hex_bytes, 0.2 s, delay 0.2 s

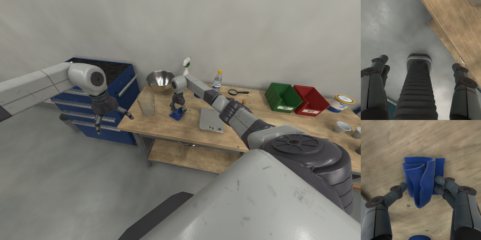R -1 640 656, 0 100 0, -85 0 53, 56, tips 0 -37 145, 12 36 147, -12 36 146. L -294 447 372, 0 100 0, 83 0 56, 126, tips 0 75 145, 12 -74 147, -12 -74 147. Camera 683, 1 75 67, 100 -2 0

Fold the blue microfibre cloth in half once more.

7FB8628008008008008E3800800800800800800800800800800800800800800800000800800800800800800800800800
